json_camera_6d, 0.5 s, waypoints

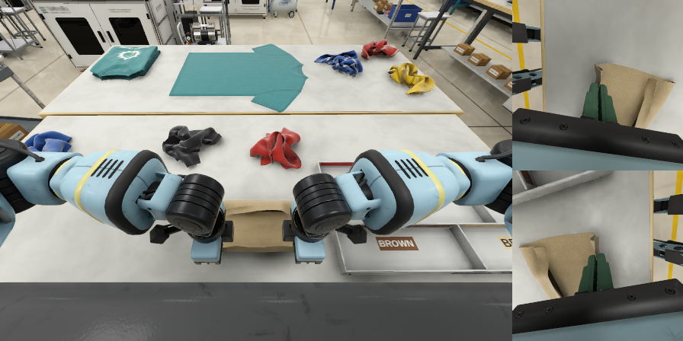R 98 178 468, 0 61 79, -1 79 -61, 2. L -90 179 468, 0 61 79, 0 -79 61, 2. Base. Head 0 52. Camera 1360, 0 -62 -79
{"right": {"position": [0.098, 0.178, 0.468], "rotation": [1.000, 0.009, -0.010, -0.013, 0.790, -0.613], "gripper": 0.002}, "left": {"position": [-0.090, 0.179, 0.468], "rotation": [-1.000, 0.000, -0.002, -0.001, -0.790, 0.613], "gripper": 0.002}, "base": [0.000, 0.000, 0.000], "head": [0.000, 0.908]}

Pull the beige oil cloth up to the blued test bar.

{"right": {"position": [0.100, 0.058, 0.505], "rotation": [1.000, 0.009, -0.010, -0.013, 0.790, -0.613], "gripper": 0.005}, "left": {"position": [-0.091, 0.057, 0.507], "rotation": [-1.000, 0.006, -0.007, -0.009, -0.787, 0.617], "gripper": 0.005}, "base": [0.000, 0.000, 0.000], "head": [-0.001, 0.907]}
